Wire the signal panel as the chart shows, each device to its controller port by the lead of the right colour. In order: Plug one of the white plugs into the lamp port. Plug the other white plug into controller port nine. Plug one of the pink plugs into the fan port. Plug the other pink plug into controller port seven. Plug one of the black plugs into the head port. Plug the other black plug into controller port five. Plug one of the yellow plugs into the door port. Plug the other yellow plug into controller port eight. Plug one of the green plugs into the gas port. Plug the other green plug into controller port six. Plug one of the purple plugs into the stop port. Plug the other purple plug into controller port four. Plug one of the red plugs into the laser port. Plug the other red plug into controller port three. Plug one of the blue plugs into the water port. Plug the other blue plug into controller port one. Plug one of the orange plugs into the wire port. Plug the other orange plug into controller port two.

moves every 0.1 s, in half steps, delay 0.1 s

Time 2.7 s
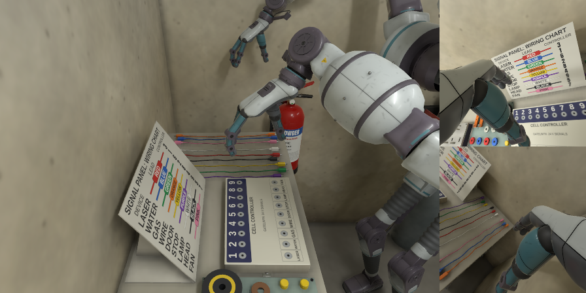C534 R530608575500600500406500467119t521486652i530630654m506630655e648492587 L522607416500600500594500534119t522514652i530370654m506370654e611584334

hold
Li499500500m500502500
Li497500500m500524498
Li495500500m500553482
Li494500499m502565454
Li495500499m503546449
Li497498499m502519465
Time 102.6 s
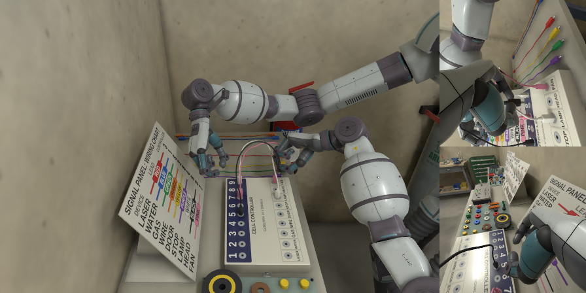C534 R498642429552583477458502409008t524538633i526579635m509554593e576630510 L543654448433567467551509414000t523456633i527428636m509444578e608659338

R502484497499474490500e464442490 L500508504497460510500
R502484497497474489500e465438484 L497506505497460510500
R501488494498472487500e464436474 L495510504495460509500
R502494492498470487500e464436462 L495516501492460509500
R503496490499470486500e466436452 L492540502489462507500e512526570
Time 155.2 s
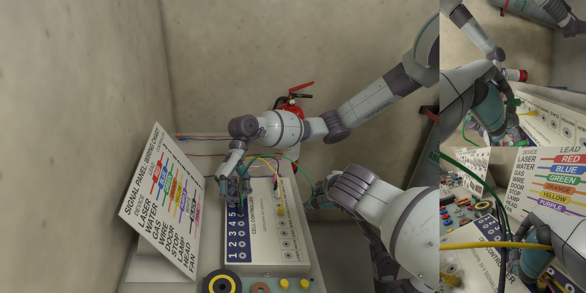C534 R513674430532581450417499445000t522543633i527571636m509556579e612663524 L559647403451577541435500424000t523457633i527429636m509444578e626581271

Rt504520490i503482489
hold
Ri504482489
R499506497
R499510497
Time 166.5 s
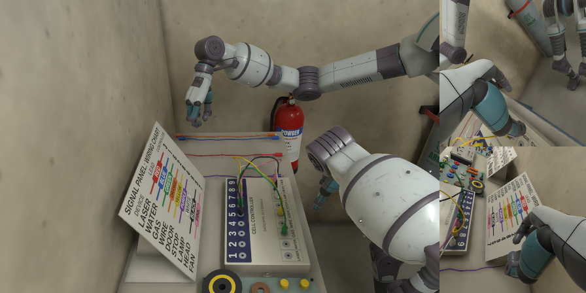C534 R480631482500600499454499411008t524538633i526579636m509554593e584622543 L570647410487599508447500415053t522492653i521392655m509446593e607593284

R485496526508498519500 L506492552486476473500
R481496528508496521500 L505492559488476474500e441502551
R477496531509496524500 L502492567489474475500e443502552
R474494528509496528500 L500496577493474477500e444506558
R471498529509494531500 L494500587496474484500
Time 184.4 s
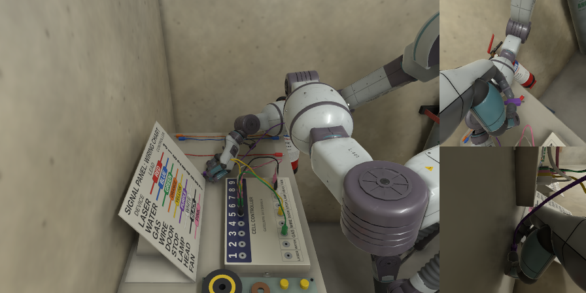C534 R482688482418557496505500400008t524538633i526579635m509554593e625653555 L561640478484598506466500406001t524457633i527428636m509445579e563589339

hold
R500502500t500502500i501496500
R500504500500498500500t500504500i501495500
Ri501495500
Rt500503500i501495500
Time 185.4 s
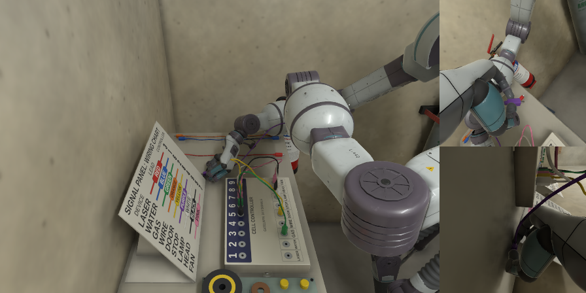C534 R482688481418557495505500400002t524542633i527573636m509554592e625653555 L561640477484598506466500406000t524457633i527428636m509445579e563589339

R507456497501500494500t502517491i503484491m500500496
R509432493501504487500t502516492m500500496 Li502509495
R512430488501510479500t502513494i502486493m500500496 L501502494
R508438486500518477500t502510496i502490495m500500496 L504512481501500505500
R505454487498526476500t502509496m500500496 L505522468502500508500
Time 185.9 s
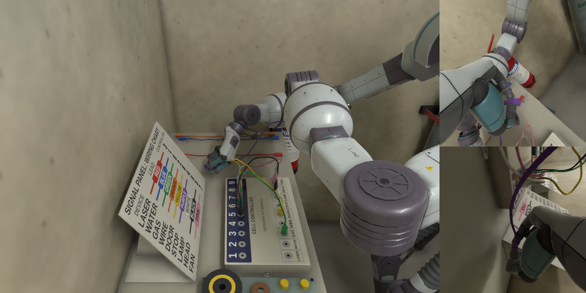C534 R484677480424564499502500400000t524543632i527572635m509554586e621649557 L561640477484598506466500406000t523457633i527428636m509445579e563589338

R504464486497530477500t502507497i502492496m500500496 L506526462504500509500
R503466488497532477500t502508497m500500496 L506522462505500508500
R503472490496532479500t502510496i502490495m500501497 L506518466503502507500
R503474490494532478500t502512495i502488494 L503518467502502508500
R503478490493530477500t502511495i502489494m500502498 L503518467502500508500
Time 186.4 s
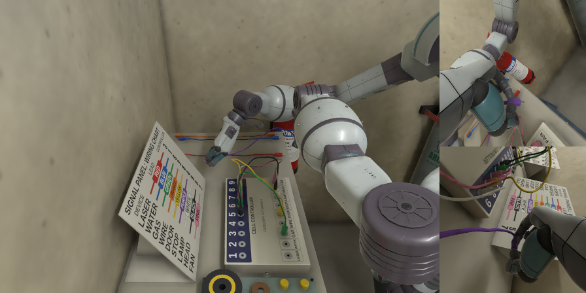C534 R486667478440579514476500403000t524543632i528572635m509554580e615648553 L562645469477597509465500406000t523457633i527428636m509445579e568592328

R501474487491528476500t502508497i501492496 L504516465503500507500
R505476484489526475500t501507497 L503512460503500507500
R506472483488524474500t501508497 L502510457504500509500e528498454
R508470484487520471500t501507497 L502506457504500509500
R508470484484518469500 L501504456504500509500
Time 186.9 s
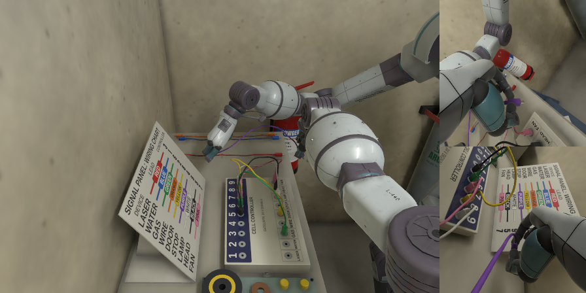C534 R488661475466592519451499413001t524543633i528572635m509556578e605647544 L562649458469594512465500406000t523457633i527428636m509445579e576594315

R507468485481514470500t502508497 L501502456502500508500
R506472483481512470500t502507497 L500500458502502508500
R507472481481512470500 L500500461502502508500
R508476479479512469500 L499500460502500508500
R507478476478512471500 L500500458502500508500
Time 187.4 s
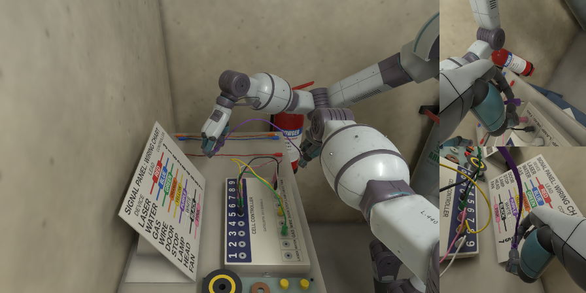C534 R491654469493600505441500419001t524543633i528572635m509556578e597644537 L562649447461591514464500407000t523457633i527428636m509445579e585593303

R506482474478512471500 L499500455504502509500
R505488464477514472500 L498500452504502509500
R503494453478516475500 L498500450504502509500
R502498431478516478500 L498500450504502509500e548484454
R501500409480516479500 L498500452505502508500
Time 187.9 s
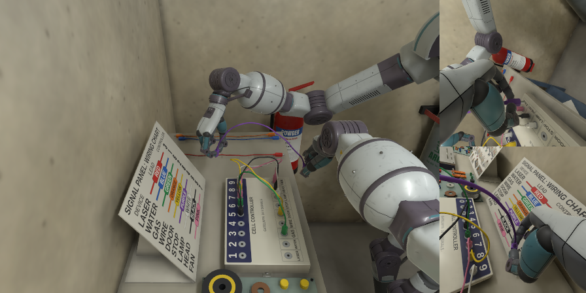C534 R494650459517597484431500428001t524543633i528572635m509556578e593645528 L561649435454587518463500407000t523457633i527428636m509445579e597591291

R502502396482516483500e489522428 L498498457503502507500
R502504392485516486500 L496500460503502507500
R501502393486514489500t502508497 L495498462502502508500
R501500393486514489500e492506451 L496498460502502508500
R510508398483514490500t502510496i501490495m500499501e497504475 L496498456502502508500
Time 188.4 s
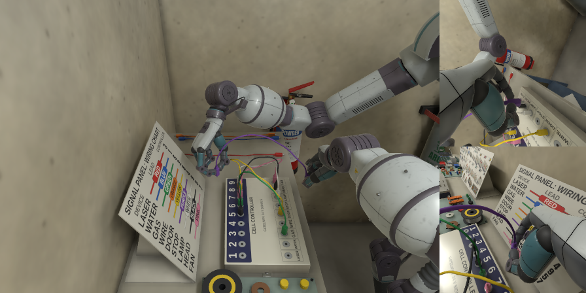C534 R494650434527591468423501437001t524543633i528572635m509556578e591649513 L560648425449583521462500408000t523457633i527428636m509445579e606589284

R522518406483512490500t502508496i501492496e507508497 L495498450504502509500
R543542428484510492500t502510495i501490495e532532505 L494498452505502508500
R563562454486506496500t502512495i502488494e559554507 L493498456503502507500
R573580479t503514494i503487493e576566513 L493498456503502507500
R570576493496502500500t502514494i503486493m500500499e571558517 L492498458503502507500
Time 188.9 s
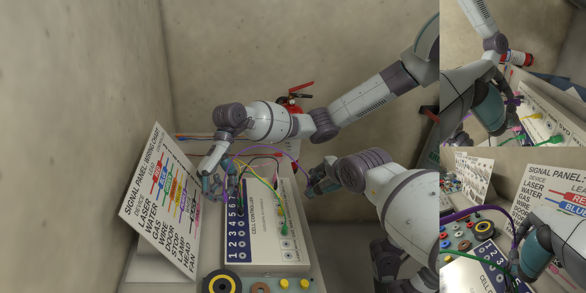C534 R502657412530584454417499444000t524543633i527572635m509555579e595654510 L559648414444579525460500408000t523457633i527428636m509445579e619585275

R545550499t501510496i501489495m500501499 L494498471501502505500
Rt501509496i500490495
R499502502t501508496 L498500499
Ri502490495
hold
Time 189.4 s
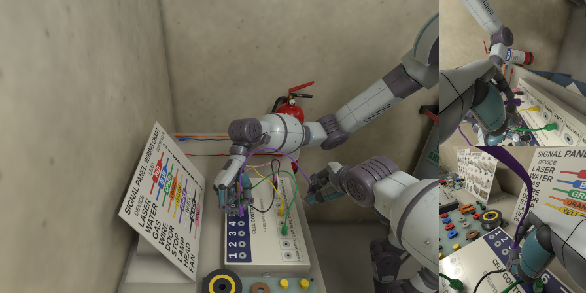C534 R512668411530583452417498445001t524543633i527572636m509556578e605662513 L558647408441576527459500409000t523457633i527428636m509445579e626583272

Rt502511495i502489494
Rt502512494i502487493
Rt501509496i501491495 L502500501
hold
L500500500
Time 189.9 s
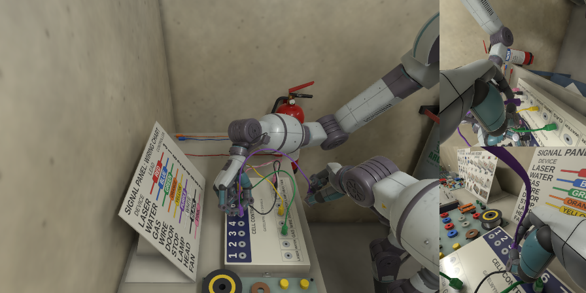C534 R512668411530583452417499445001t524543633i527572636m509556578e605662513 L558647408441576526459500409000t523457633i527428636m509445579e626583272

hold
hold
R501510498505496503500
R502518497508492507500
R503522495511490509500
